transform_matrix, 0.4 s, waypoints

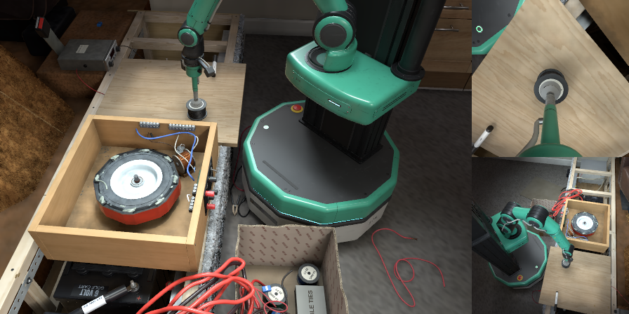R 290 -341 387, 0 -3 -100, 100 5 0, 0. Camera 886 576 1277, -44 -52 -73, -76 65 0
matrix: -0.053 0.999 0.001 0.290 0.998 0.053 -0.025 -0.341 -0.025 0.000 -1.000 0.387; gripper: 0.000

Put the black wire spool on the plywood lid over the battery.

matrix: -0.054 0.999 0.002 0.289 0.998 0.054 -0.015 -0.341 -0.015 0.001 -1.000 0.384; gripper: 0.040
